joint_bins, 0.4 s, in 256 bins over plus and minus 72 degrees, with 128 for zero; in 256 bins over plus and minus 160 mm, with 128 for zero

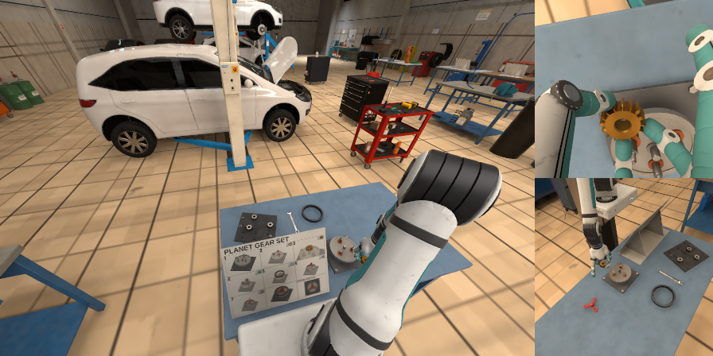R joints 55 27 124 0 29 -82, 304 -345 103, 0 0 -100, 89 45 0, 39, tips 0 -27 146, 89 -29 145, 16 22 146, -17 23 146, -89 -29 145. Torso joints 805. Base. Camera 25 165 883, 76 -18 -63, -23 -97 0

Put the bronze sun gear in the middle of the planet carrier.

123 127 126 128 130 85 39 128 128 128 128 128 128 128 128 128 128 128 128 128 128 128 128 128 128 128
